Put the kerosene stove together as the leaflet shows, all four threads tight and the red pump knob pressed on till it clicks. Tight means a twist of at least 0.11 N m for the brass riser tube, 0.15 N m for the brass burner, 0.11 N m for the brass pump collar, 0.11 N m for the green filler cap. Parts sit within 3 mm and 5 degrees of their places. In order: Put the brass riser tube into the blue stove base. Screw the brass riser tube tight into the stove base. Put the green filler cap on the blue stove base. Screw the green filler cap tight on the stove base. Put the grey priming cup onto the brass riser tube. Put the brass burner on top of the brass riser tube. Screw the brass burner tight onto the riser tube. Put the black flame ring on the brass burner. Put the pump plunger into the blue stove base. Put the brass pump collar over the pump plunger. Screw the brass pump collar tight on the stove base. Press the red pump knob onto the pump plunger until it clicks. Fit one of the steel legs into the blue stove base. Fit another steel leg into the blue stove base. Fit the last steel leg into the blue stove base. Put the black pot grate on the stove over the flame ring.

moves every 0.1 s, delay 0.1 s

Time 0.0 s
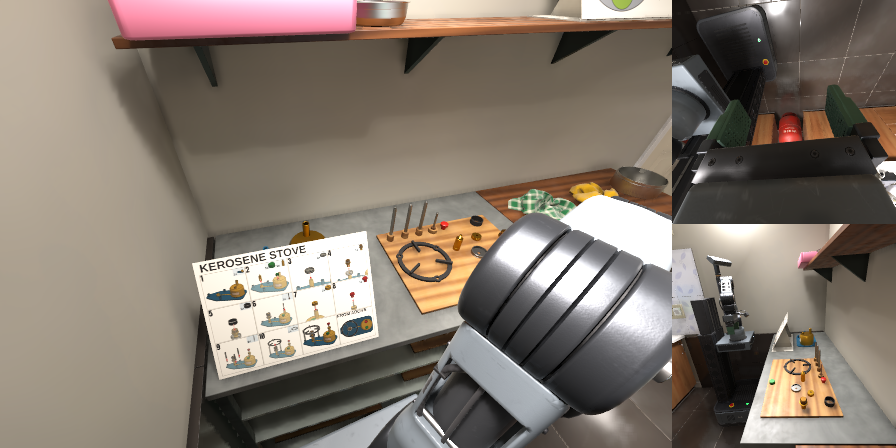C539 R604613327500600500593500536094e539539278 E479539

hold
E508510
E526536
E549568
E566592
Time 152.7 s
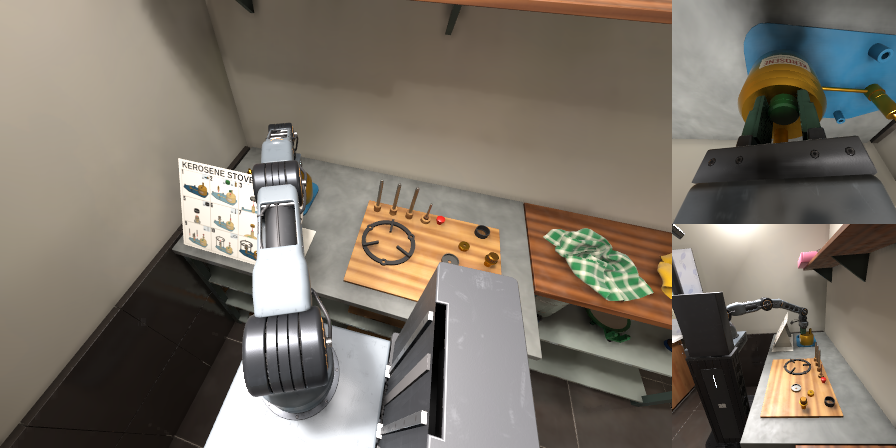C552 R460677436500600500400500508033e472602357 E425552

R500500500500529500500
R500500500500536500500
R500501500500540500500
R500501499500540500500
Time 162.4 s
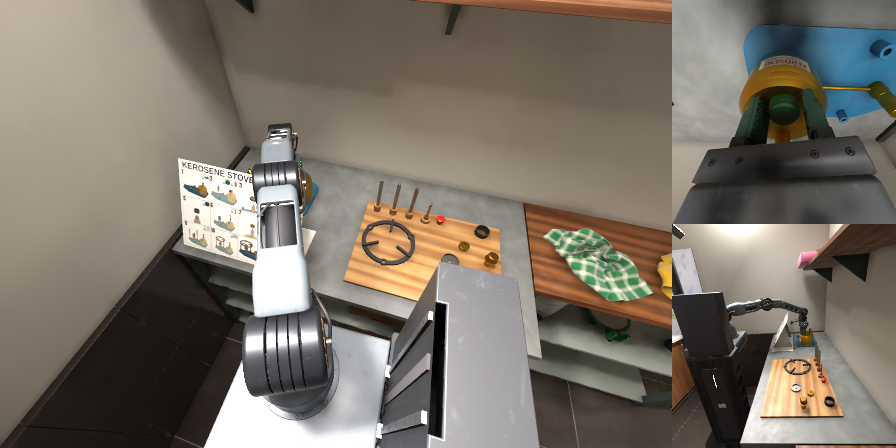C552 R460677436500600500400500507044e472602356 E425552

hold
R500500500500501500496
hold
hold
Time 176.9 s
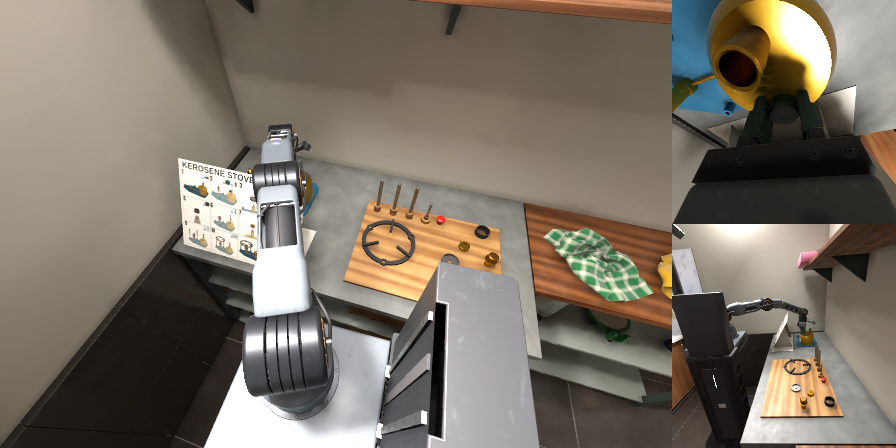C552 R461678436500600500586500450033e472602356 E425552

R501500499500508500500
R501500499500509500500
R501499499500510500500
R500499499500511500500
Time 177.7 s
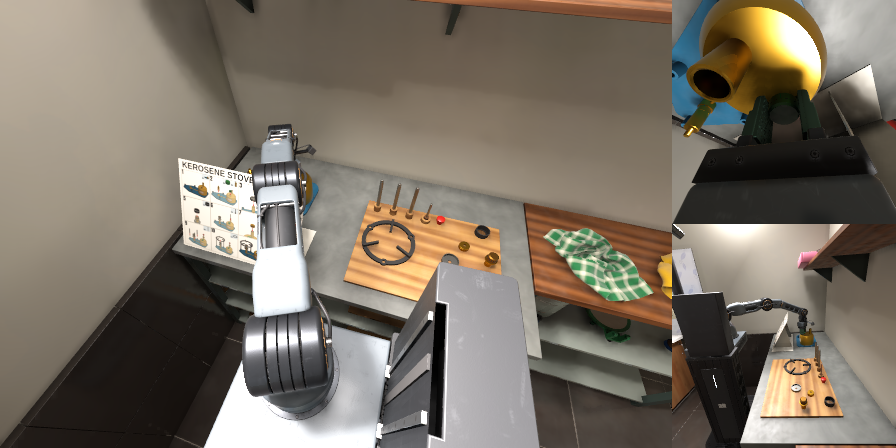C552 R460678436500600500569500428033e472603356 E425552

R501500500500509500500
R501500500500506500500
R501500500500504500500
hold
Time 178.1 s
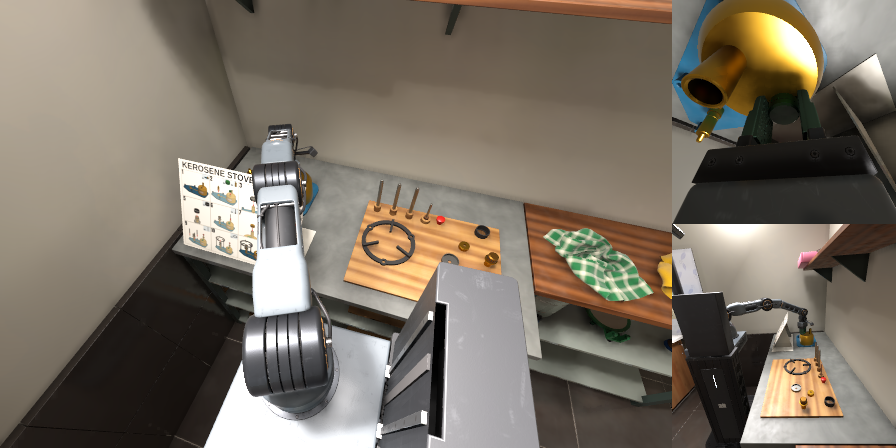C552 R460678436500600500562500422033e472603357 E425552

hold
hold
hold
R501500500500501500517
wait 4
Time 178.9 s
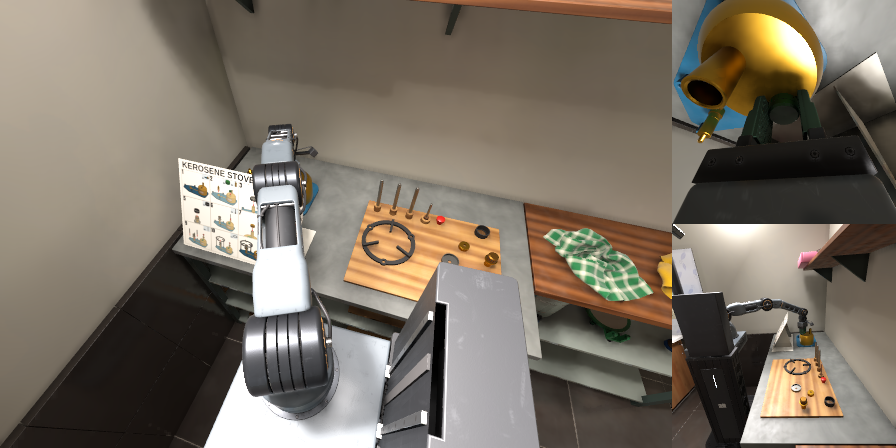C552 R461678436500600500562500421043e472603357 E425552

hold
R499500499
hold
hold
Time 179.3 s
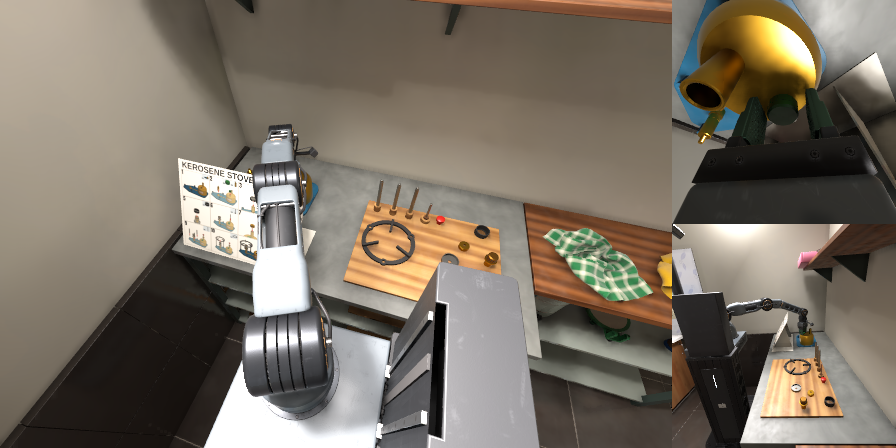C552 R460678436500600500561500421050e472602357 E425552

hold
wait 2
R500488501
R502475501
R506469500
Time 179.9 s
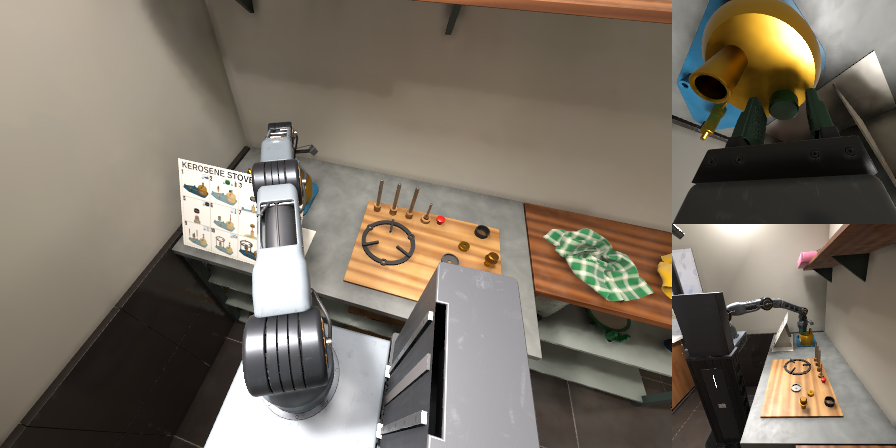C552 R461673436500600500562500421050e472599356 E425552

R511469499500499500500
R520471498500496500500
R529475496500493500500
R536482494500492500500
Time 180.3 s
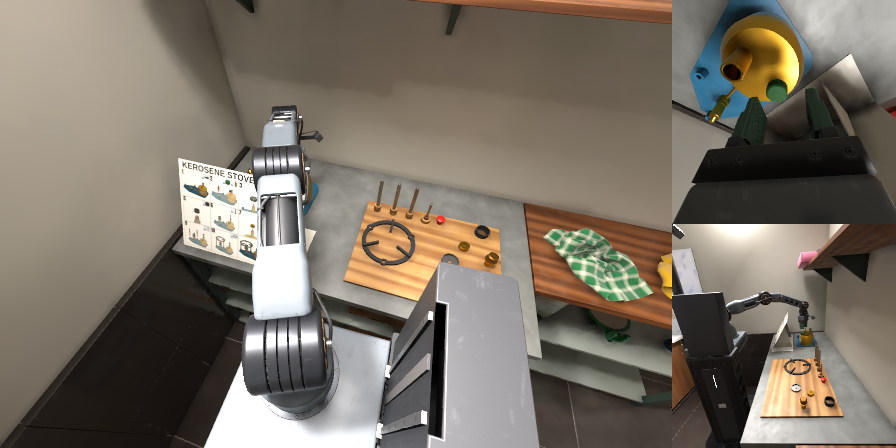C552 R469661436500600500566500425050e476588354 E425552

R540487492499492499500
R544492490499491499500
R547496488500491500500
R547498485500491500500
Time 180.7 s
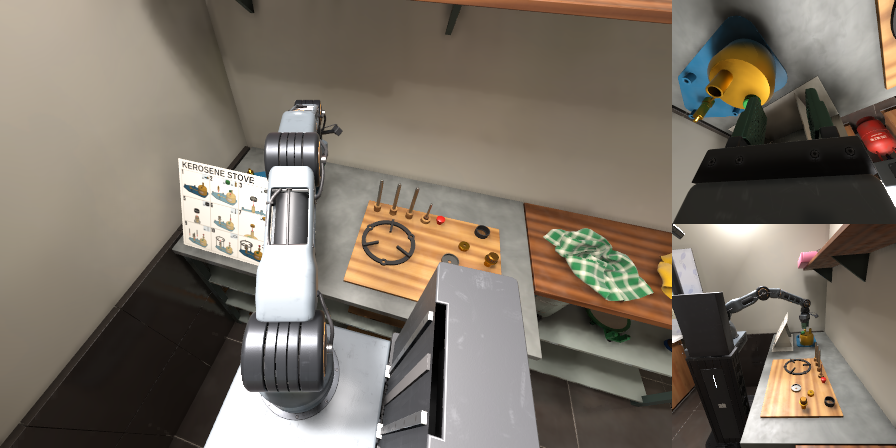C552 R488657431500600500575500434050e486580351 E425552

R545499484500491500500
R543499485500491500500
R543499486500491500500
R542500485500491500500
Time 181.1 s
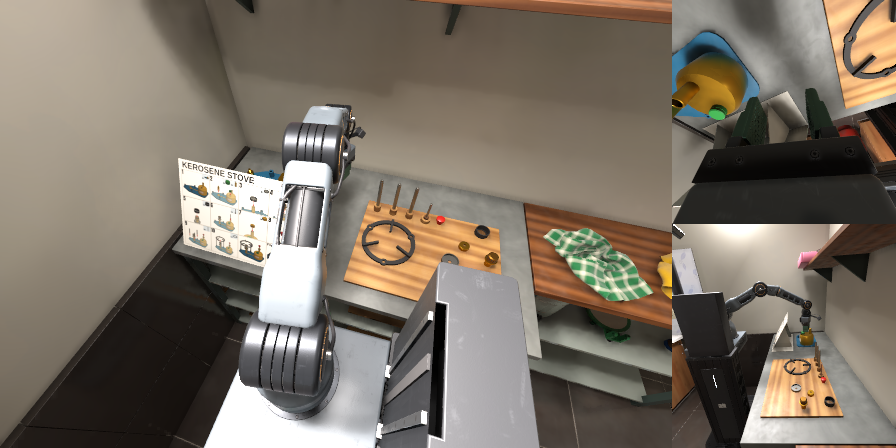C552 R508656425500600500584501445050e495574347 E425552

R541501484499491499500
R540502482499493499500
R540504481500495500500
R540506478500496500500
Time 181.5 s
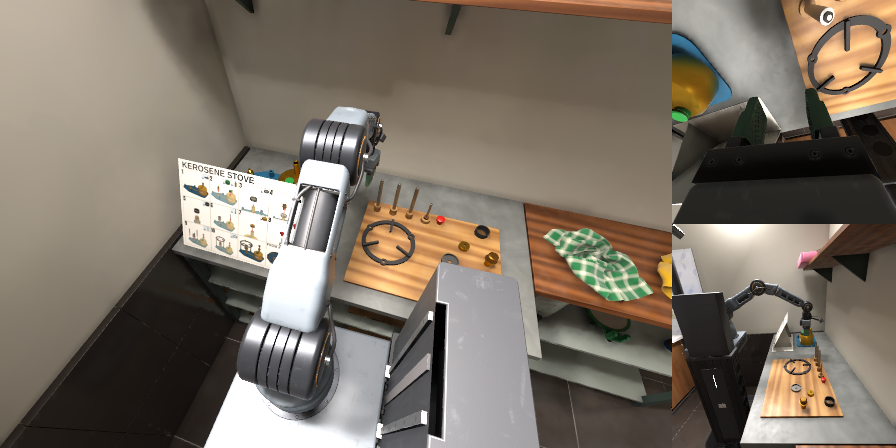C552 R526657417500600500589500455050e503571344 E425552

R539507477500497500500
R539507476500497500500
R538507475500498499500
R538507473500498499500
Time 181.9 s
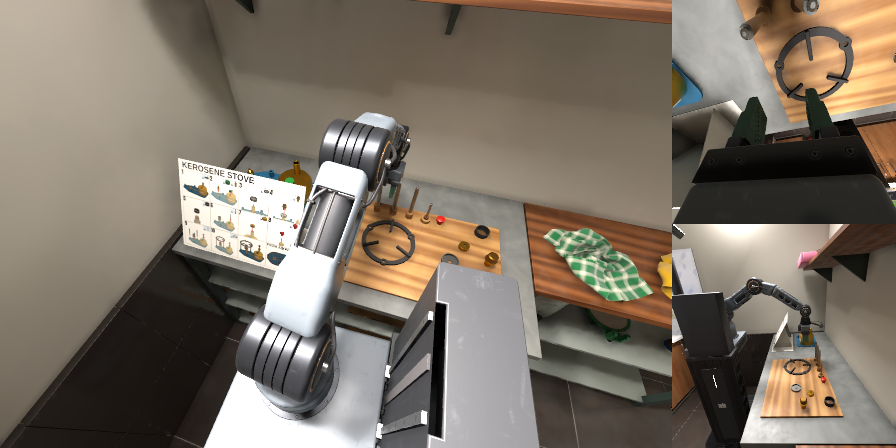C552 R543661406500600500591500459050e511569339 E425552

R537508474500497500500
R537507475500497500500
R538506475500498500500
R538506474499498500500
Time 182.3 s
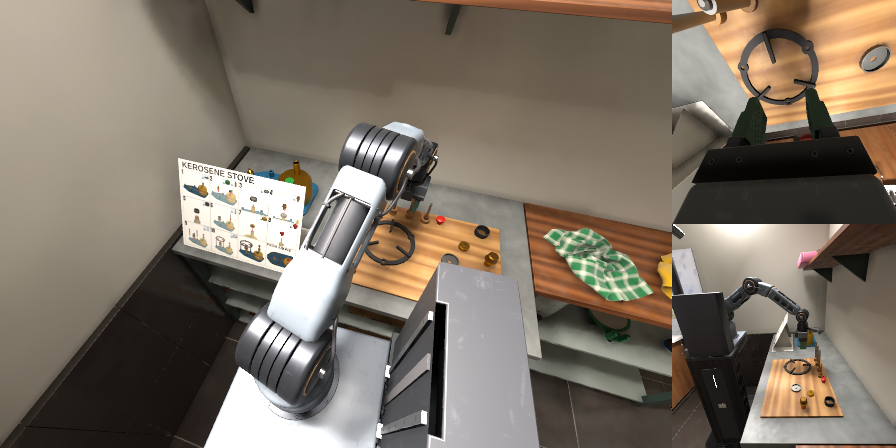C552 R559664395500600500593500463050e520569334 E425552

R537507474499497499500
R535509475500497499500
R533512476500498500500
R532516478500498500500
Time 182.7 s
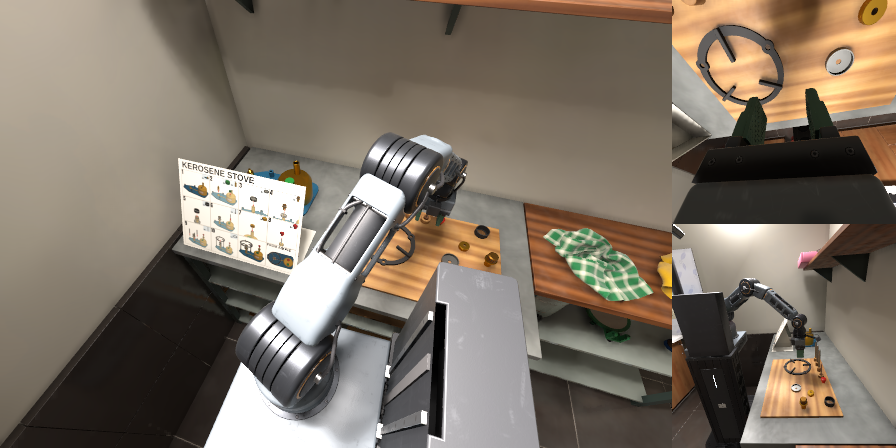C552 R575668384500600500594500467050e528572330 E425552

R531520480500498500500
R530524481500498499500
R528527482
R524526485500499500500
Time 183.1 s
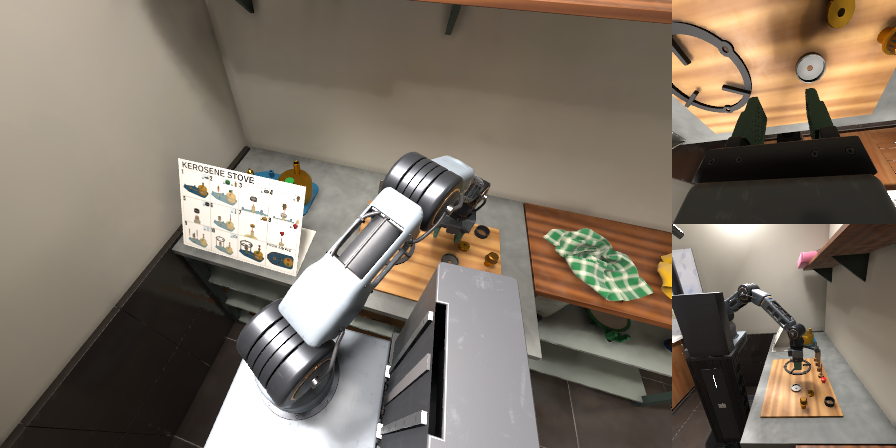C552 R588678375500600500595500469050e536581328 E425552

R519522488500499500500
R515517490
R512512491500499499500
R507506495
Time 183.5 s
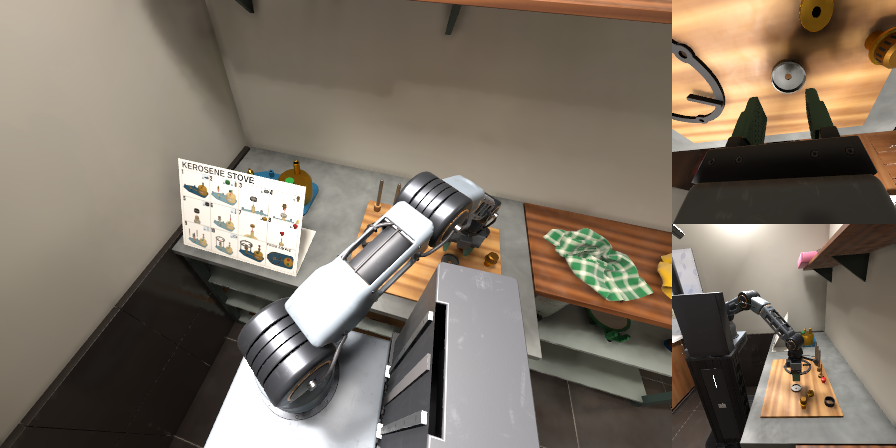C552 R595686371500600500596500471050e541588327 E425552

hold
hold
hold
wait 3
R500502500500496500523
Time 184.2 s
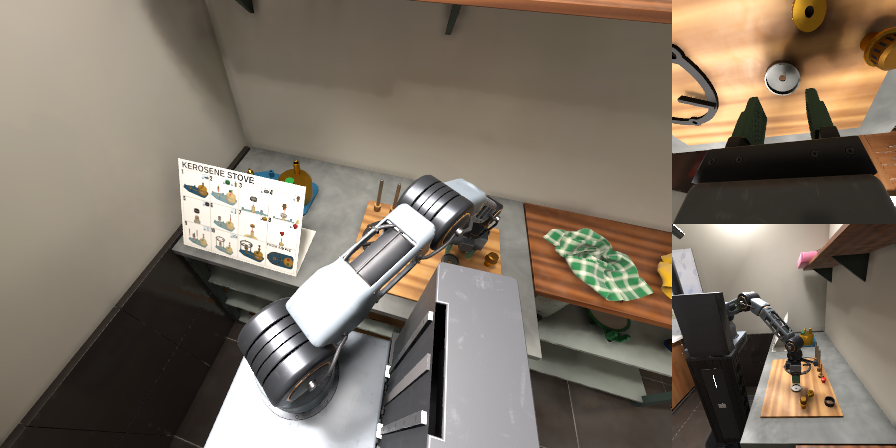C552 R596686370500600500596499471050e541588327 E425552

R500504500500492500500
R500507500500488500500
R499509500500485500500
R498509500500484501500
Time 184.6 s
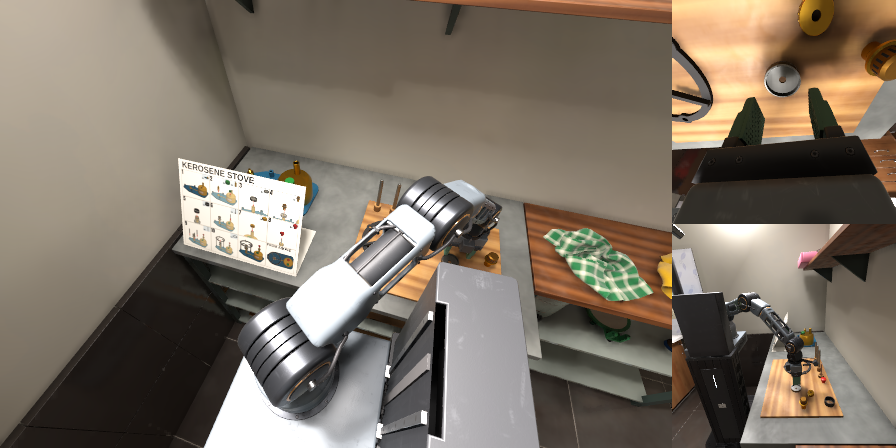C552 R596689370500600500599500485065e542590327 E425552

R498509501500483501500
R499509500500483500500
R500510500500484500500
R500512500500484500500
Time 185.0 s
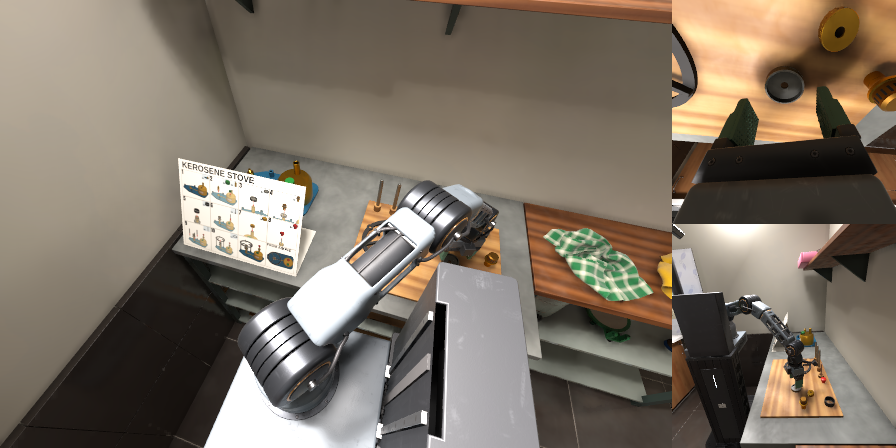C552 R595693370500600500599500510073e542593328 E425552

R499514501501484500500
R499514501501486500500
R500514499500489500500
R500511499500492499500
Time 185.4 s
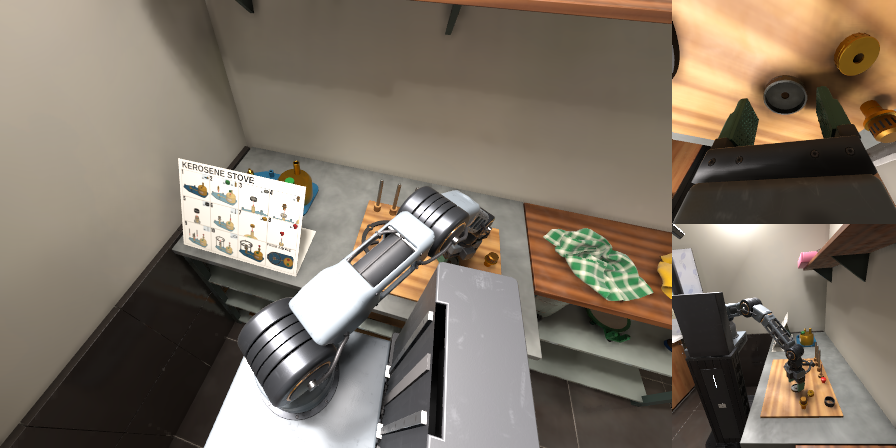C552 R595699371499600500595500532073e543598328 E425552

R500507499500494500500
R500503500500497500500
hold
hold
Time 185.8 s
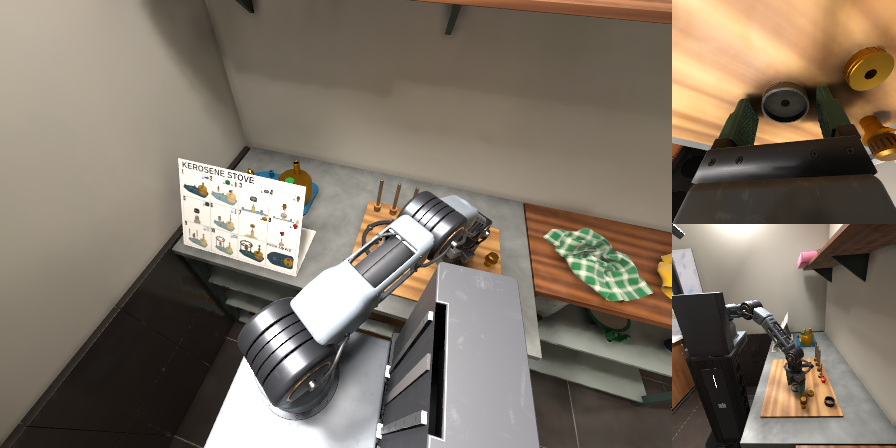C552 R595702370500600500592500539073e543599328 E425552

hold
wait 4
R501501501
hold
hold
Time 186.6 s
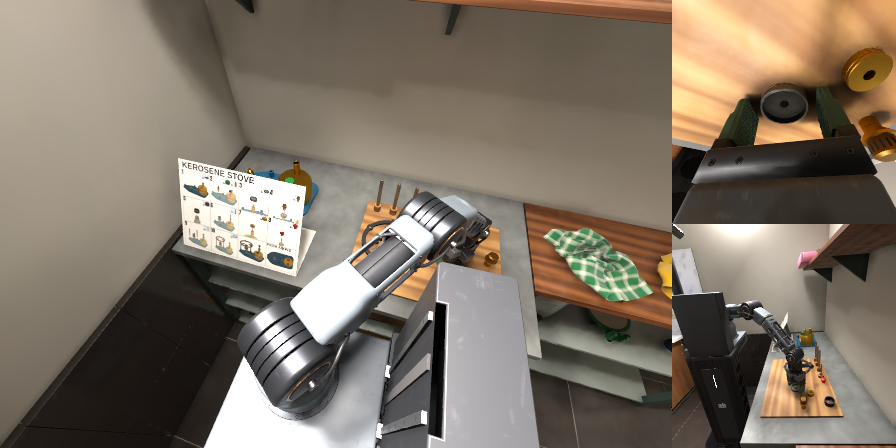C552 R595702371500600500592500539073e543600328 E425552

hold
R500500500500500500497
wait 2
R500500500500500500497
hold
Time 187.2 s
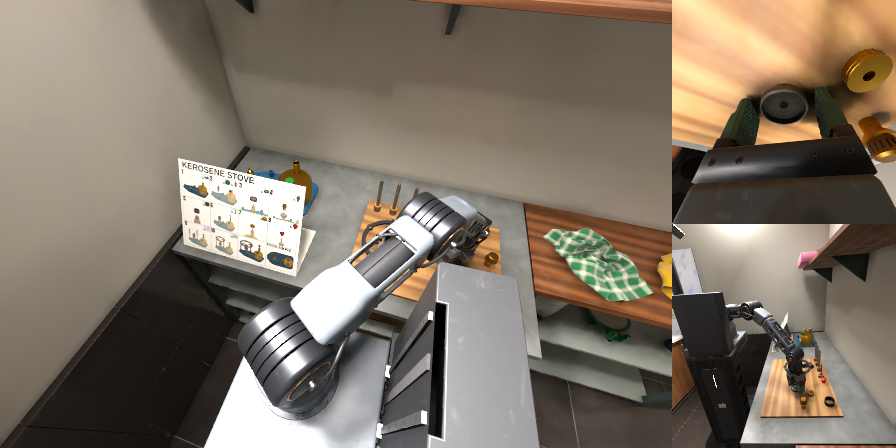C552 R595702371500600500592500539067e543600328 E425552

R500500500500500500497
hold
R500500500500500500497
hold
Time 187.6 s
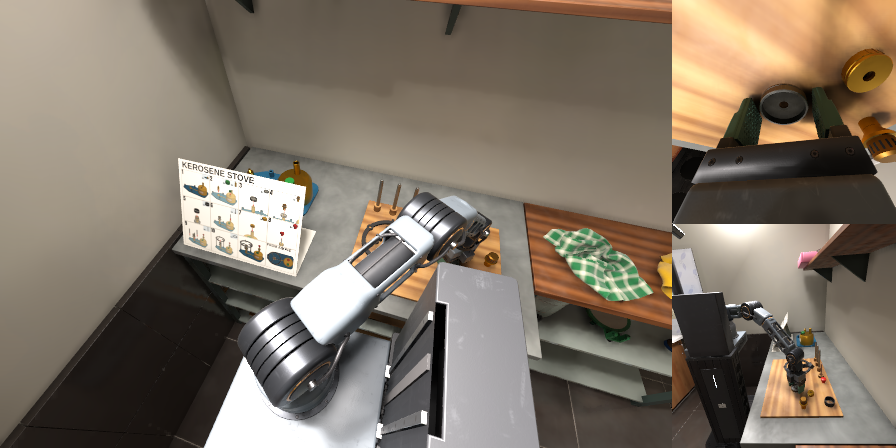C552 R595702371500600500592500539061e543600328 E425552

R500499500500500500497
hold
R500500500500500500497
hold
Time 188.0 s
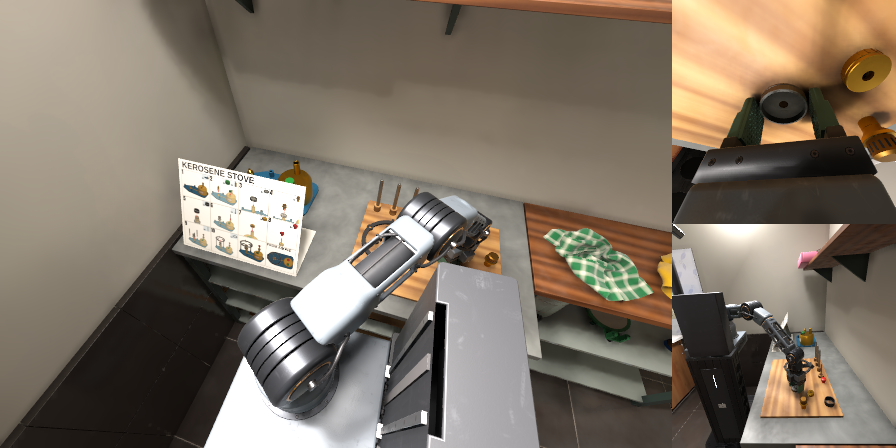C552 R595702371500600500592500539055e543600328 E425552

R500500500500500500497
hold
hold
R499500500500500500497
hold
R500500500
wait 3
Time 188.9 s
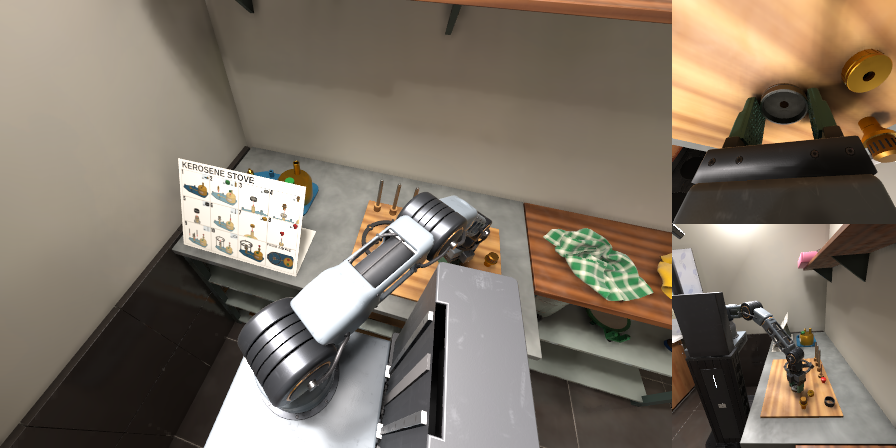C552 R595702371500600500592500539054e543600328 E425552

R499487501
R497473502
R493466504500498500500
R488466506500497500500
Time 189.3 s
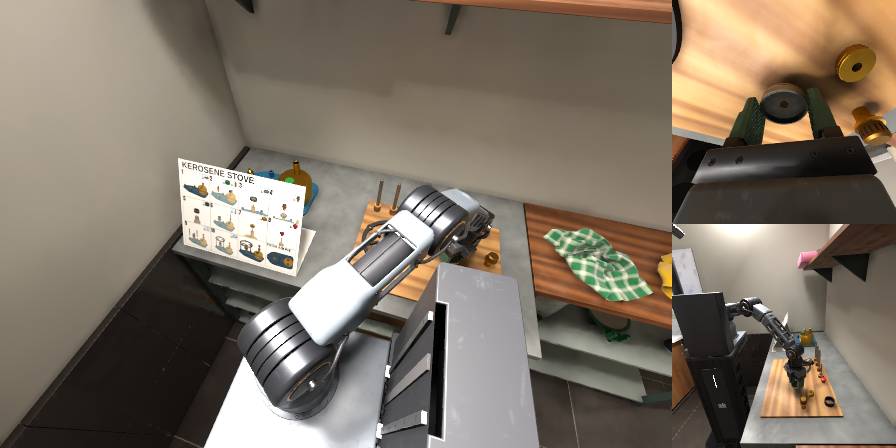C552 R594693372500600500592500540054e542592328 E425552

R483465511500494500500
R478465514500491500500
R474465517500490500500
R472466519499489500500
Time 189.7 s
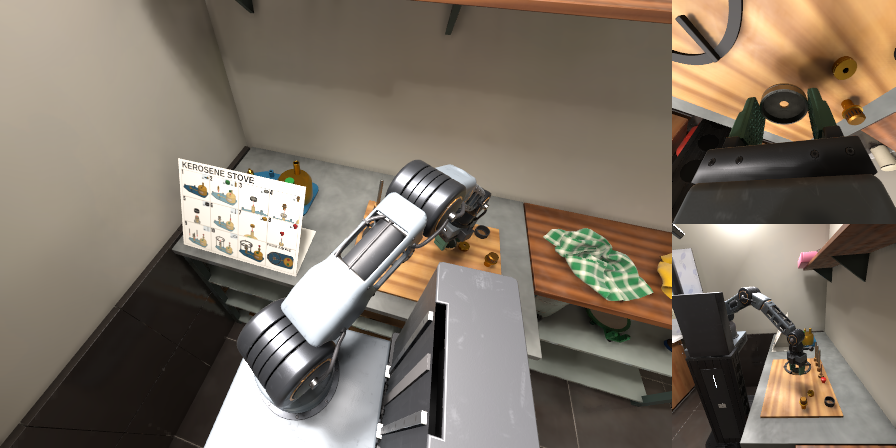C552 R585677378500600500586499551054e534579329 E425552

R470467520499489500500
R469469521500490501500
R468472521500490501500
R468475521500490500500
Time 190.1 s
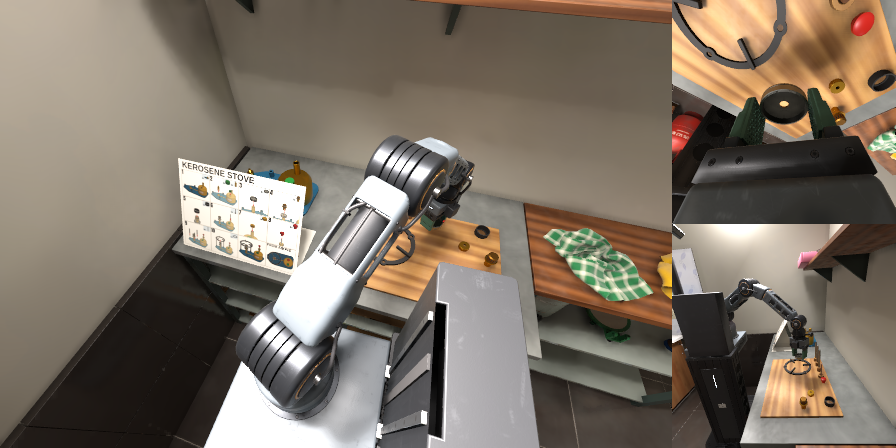C552 R571664387500600500577500564054e525569331 E425552

R467481523500490500500
R466486526500490500500
R463492527500490501500
R461495526500490501500
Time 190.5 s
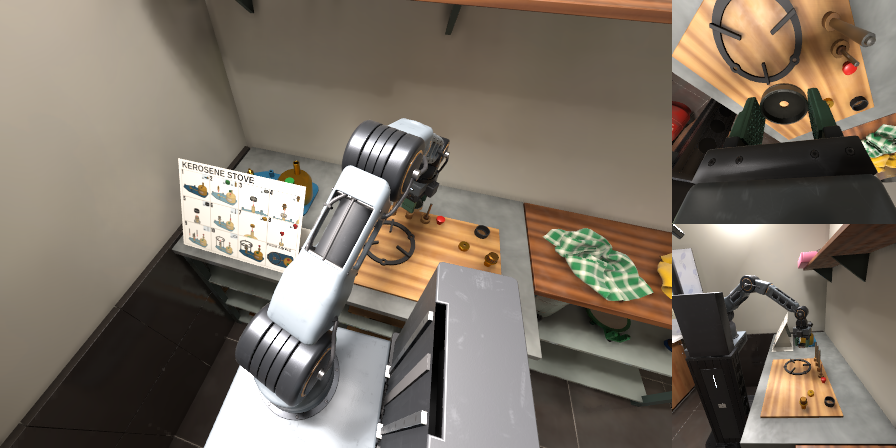C552 R556657398500600500566500575054e517567334 E425552

R460496525500490500500
R460496524500491500500
R459496524500491500500
R459496524500490500500
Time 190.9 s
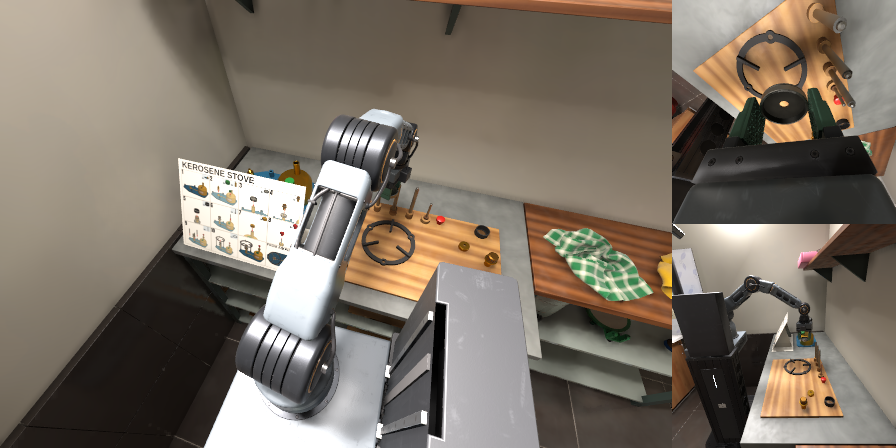C552 R538655408501600500555500584054e508567339 E425552

R459496525500490500500
R459496525500490501500
R461497523500490501500
R463498522501490500500
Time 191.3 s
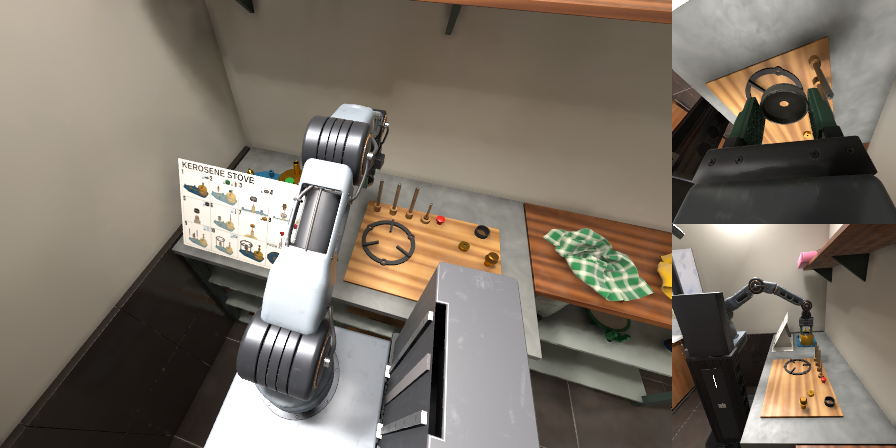C552 R520654419500600499541501591054e500571344 E425552

R467498519501492500500
R471497518500493500500
R478497514500494500500
R484498510
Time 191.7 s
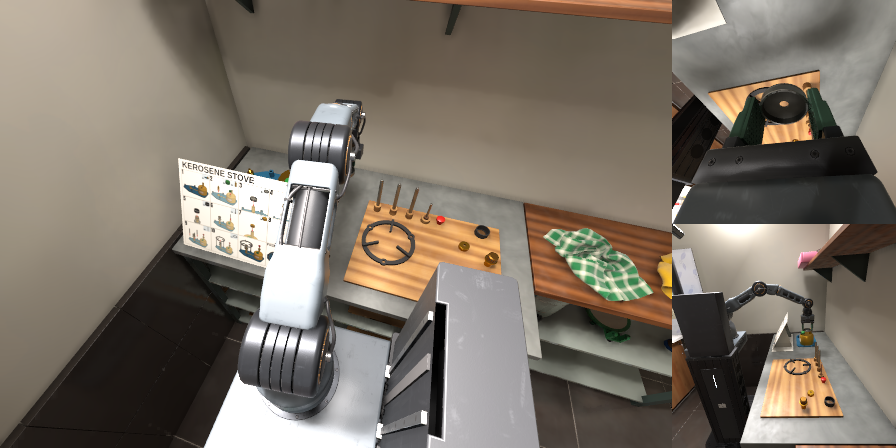C552 R508653427501600500530500595054e494575348 E425552

R492499505500499501500
R498499502
hold
hold
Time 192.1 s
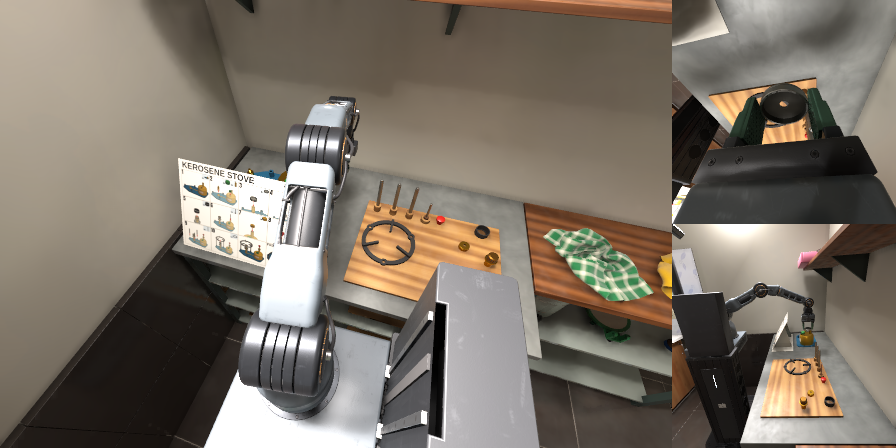C552 R505652428500600500530500596054e494576349 E425552

B501500499
B503500492
R499500500 B507500483
B508500481
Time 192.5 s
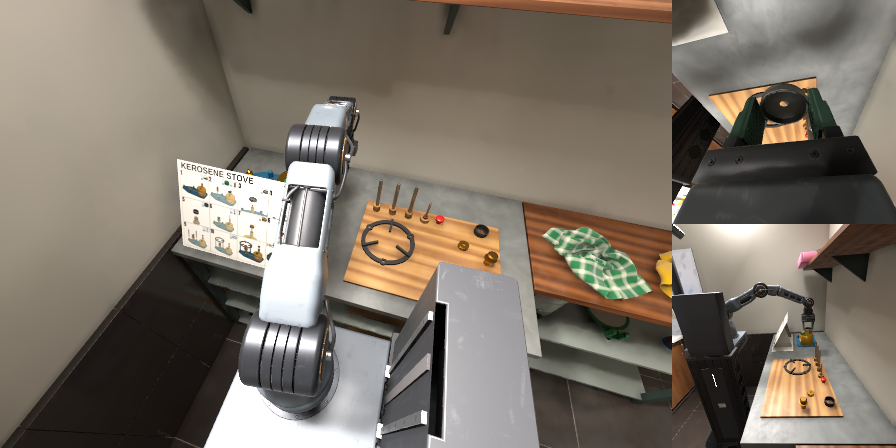C552 R505652428500600500530500596054e493576349 E425552

hold
B507500498
B517500501
B529500501
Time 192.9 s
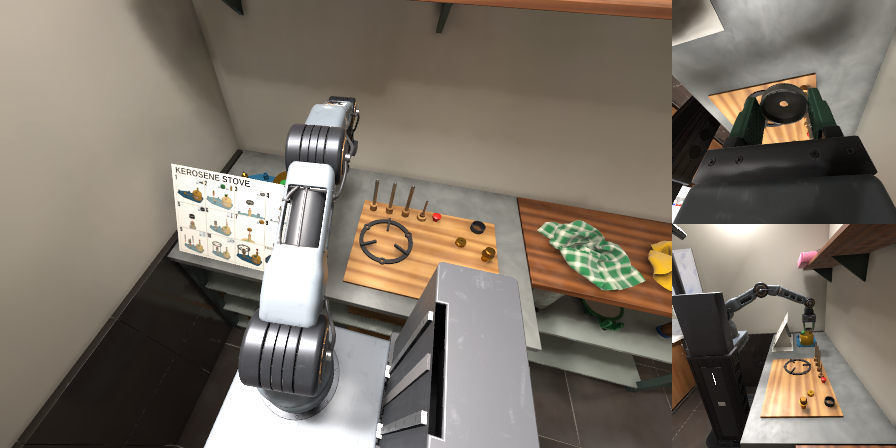C552 R505652428500600500530500596054e493576349 E425552

B540500502
B548500501
B555500501
B561500501
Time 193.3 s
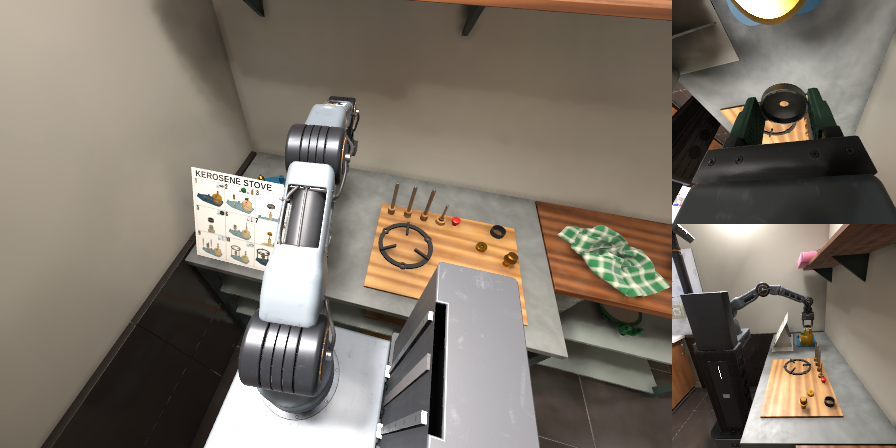C552 R505652428500600500530500596054e493576349 E425552

B564500501
B565500501
B564500501
B561500501
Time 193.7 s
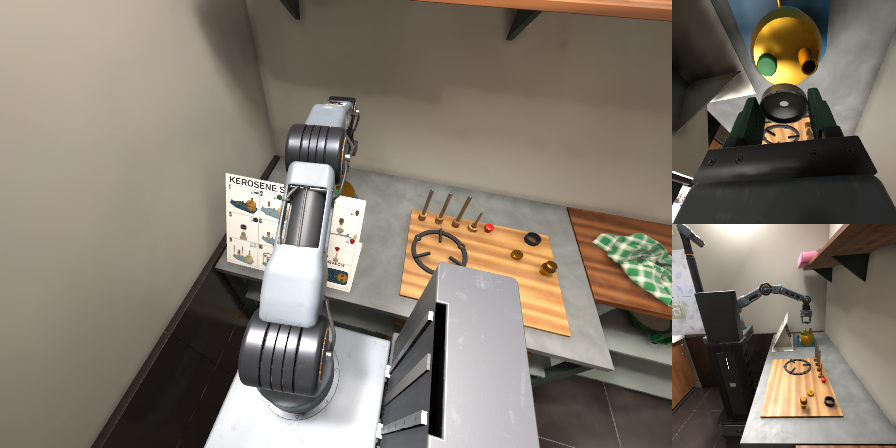C552 R505652428500600500530500596054e494576349 E425552

B556500501
B548500501
B540500501
B529500500
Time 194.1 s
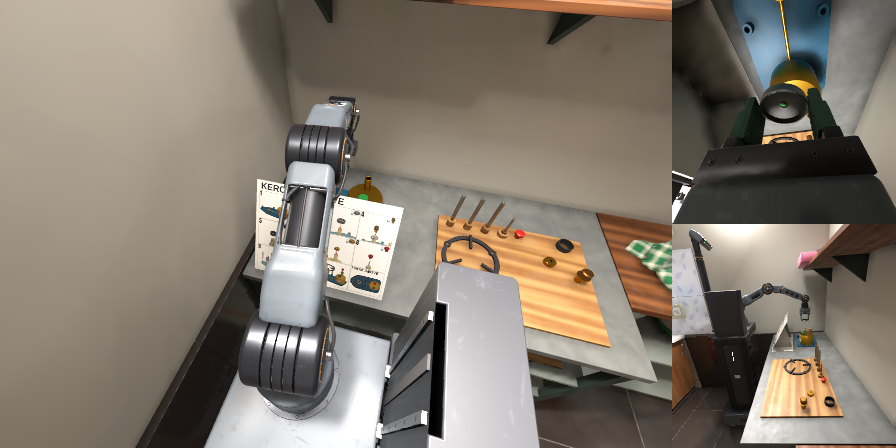C552 R506652428500600500530500596054e494576348 E425552

B518500500
hold
hold
R501500500 B500500500
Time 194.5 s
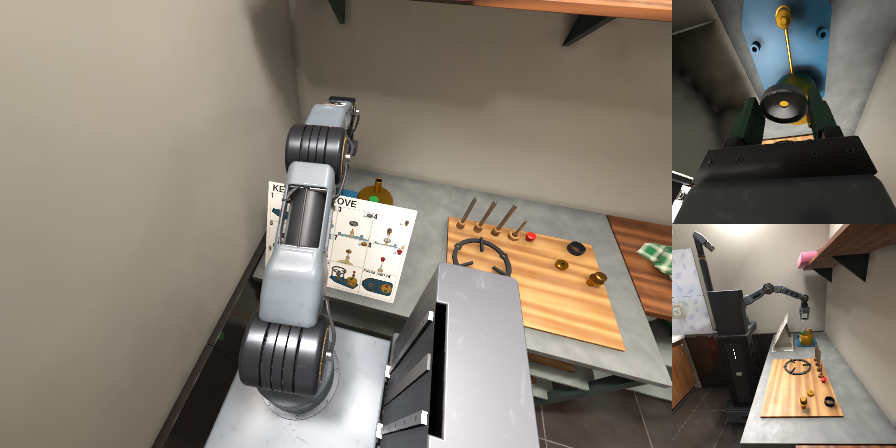C552 R505652428500600500530500596054e493576349 E425552

R496504502
R491509504
R489514505
R487517507
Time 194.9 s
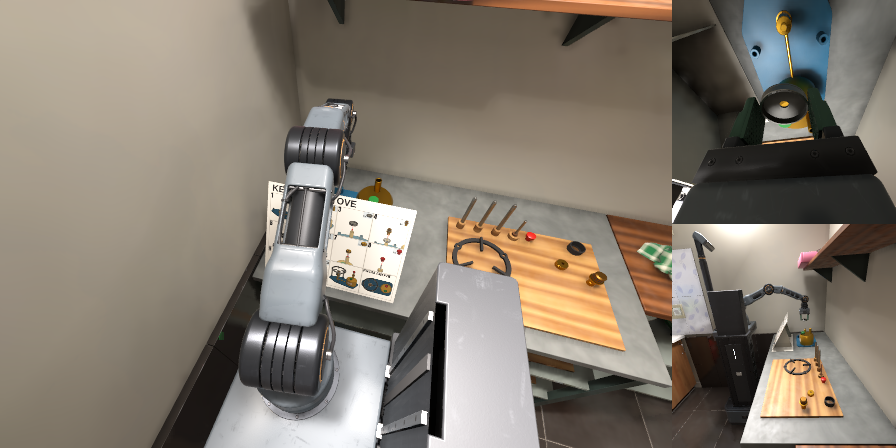C552 R502656430500600500530500596054e492579350 E425552

R485520507
R484520508
R485520507
R486520506
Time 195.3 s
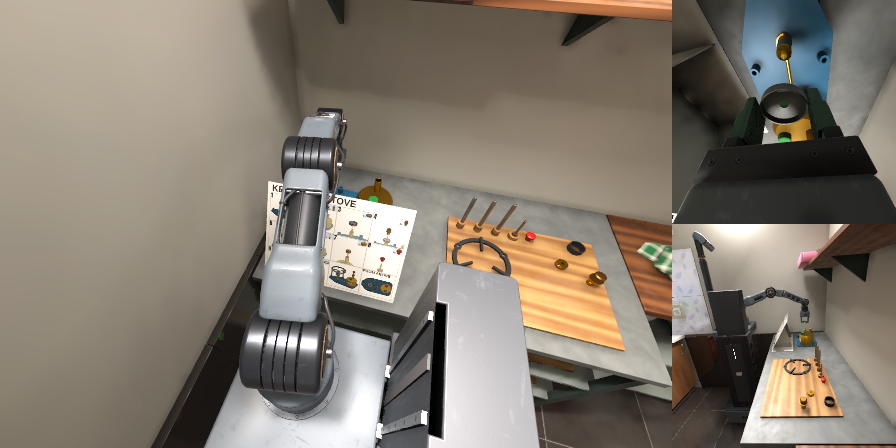C552 R496665433500600499530501596054e489587354 E425552

R487518506
R488515506
R492511505
R494507503
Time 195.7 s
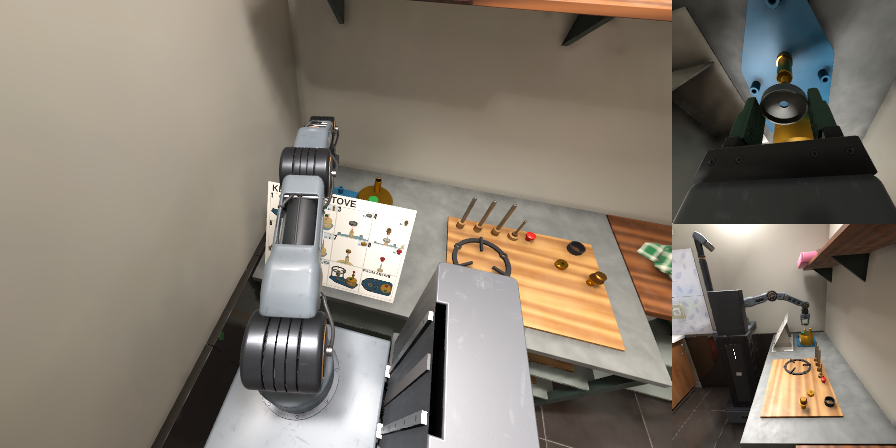C552 R491672435500600499530501595054e487594356 E425552

R497503502
R499501501
hold
hold
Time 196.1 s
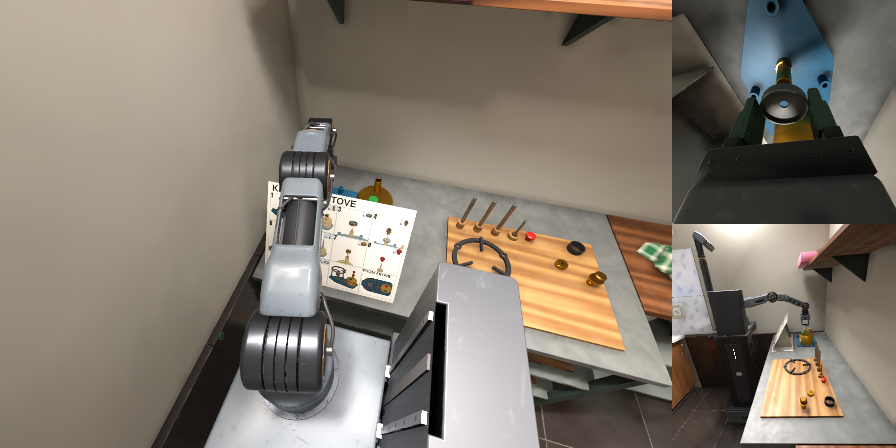C552 R490673436500600500530500596054e487595356 E425552

R500502500
R500504500
R499506500
R499506500
R500506500
